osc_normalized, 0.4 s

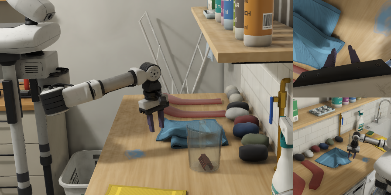R 675 -172 58, 8 7 -99, -75 -65 -11, 38. Camera 747 -1779 628, -6 96 -27, 100 6 -4

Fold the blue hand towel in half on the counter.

[-0.003, 0.004, -0.081, 0.000, 0.001, 0.009, 0.32]
